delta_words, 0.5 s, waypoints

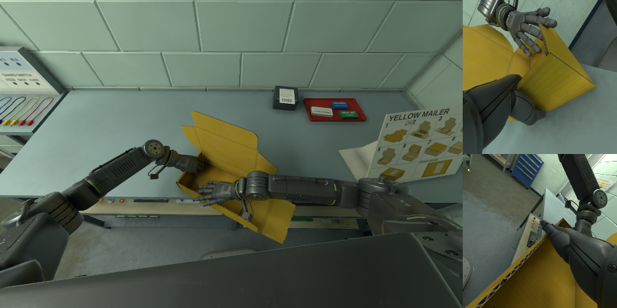R -41 622 204, -11 99 -2, -96 -10 24, 24, tips 48 87 62, 33 121 80, 9 127 85, -15 123 81, -34 103 71. L -148 643 337, 19 96 19, -97 15 21, 3, tips 5 -29 103, 17 -42 103, 2 -47 106, -10 -52 102, -23 -59 91. Base. Head -7 56. Camera 1459, 0 83 56, 100 0 0

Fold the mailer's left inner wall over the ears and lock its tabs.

R right 6 down 2 away 32 tipnear 1 ccw 10 close 1t498501501i480497501m510501498r500500501 L down 12 near 3 tipnear 1 tipright 1 close 3t512464481i500512493m502511495r500504499l500503500 B500500500
